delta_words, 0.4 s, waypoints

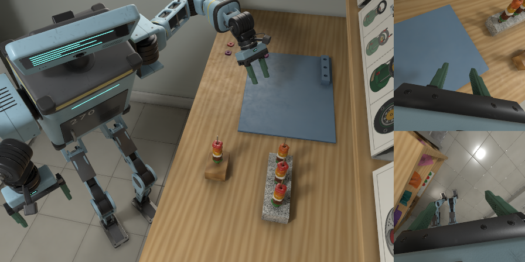R -421 812 453, 0 100 0, -78 0 -62, 110. L 197 900 1028, 35 82 -46, -80 0 -61, 48. Base. Camera 1055, -3 76 65, 100 4 0

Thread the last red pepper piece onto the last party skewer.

R right 0 tipaway 0 L left 8 down 16 away 146 cw 10 B500500500
